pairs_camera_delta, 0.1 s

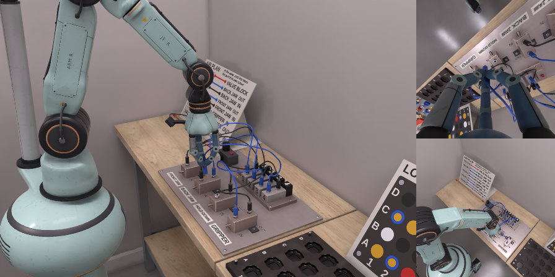R -13 61 1176, 6 92 38, 67 -32 67, 2, tips 0 -9 149, 7 5 146, -8 4 148. Camera 755, -2 -90 -44

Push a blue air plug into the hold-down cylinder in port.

position x=-1 y=+19 z=+11 rotation rx=+0.0 ry=-0.9 rz=-0.4 grip=-2 thumb thumb_x=+0 thumb_y=+7 thumb_z=-3 index index_x=+0 index_y=+0 index_z=+0 middle middle_x=+5 middle_y=-15 middle_z=-8
